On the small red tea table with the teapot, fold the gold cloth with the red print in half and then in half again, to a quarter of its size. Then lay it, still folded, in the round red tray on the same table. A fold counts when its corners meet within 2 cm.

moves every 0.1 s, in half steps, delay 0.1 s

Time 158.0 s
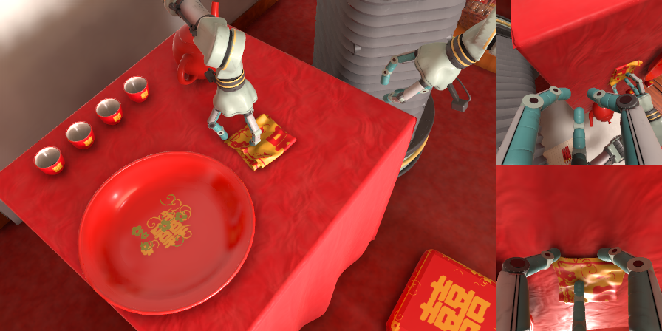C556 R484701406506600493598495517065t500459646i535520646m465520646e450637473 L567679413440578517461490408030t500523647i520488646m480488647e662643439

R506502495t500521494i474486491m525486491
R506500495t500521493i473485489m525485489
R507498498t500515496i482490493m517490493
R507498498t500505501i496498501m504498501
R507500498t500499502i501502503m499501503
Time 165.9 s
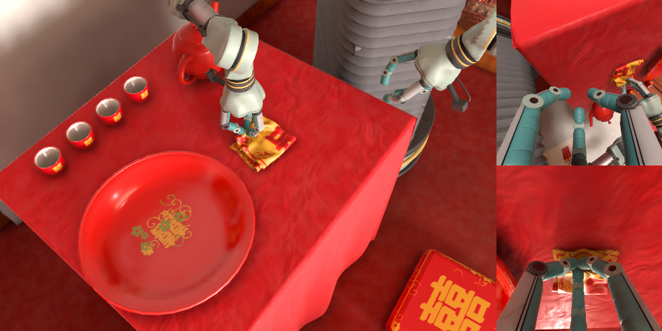C556 R488697403501600499595499532003t500488644i507501644m492502645e454635466 L567679413440578517461490408030t500523647i520488646m480488647e662643439

R509516497
R509516497
R507510498
R506504500
hold
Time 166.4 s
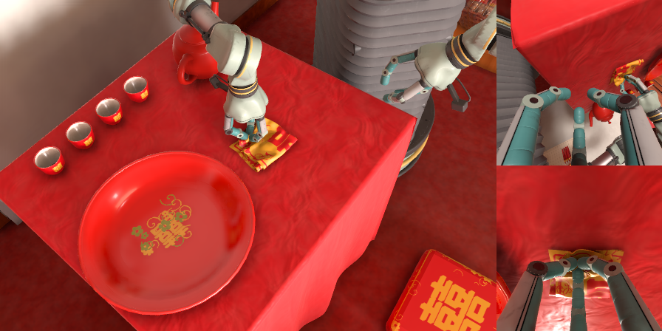C556 R489700402502600499595499532003t500488644i507501644m492502645e454637465 L567679413440578517461490408030t500523647i520488646m480488647e662643439

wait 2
R502498501
R502500501
R501504502
R501504502
R501502502
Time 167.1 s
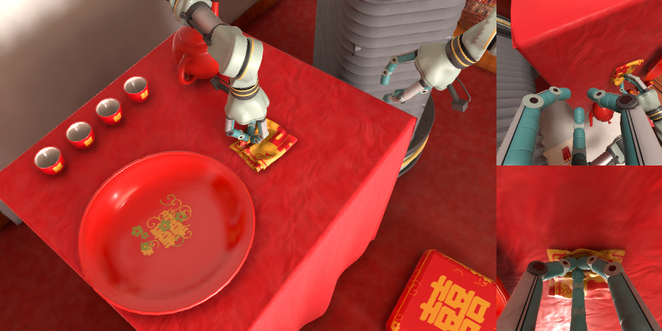C556 R490701402502600499595499532003t500488644i507501644m492502645e455637465 L567679413440578517461490408030t500523647i520488646m480488647e662643439

R502500501
Rm523489483
R504496499t500510495i484494490m517493489
Rt500501500i498502498m503501498
R504494499t500493502i508508502m492507501
R504496499t500493503i509508503m491507502
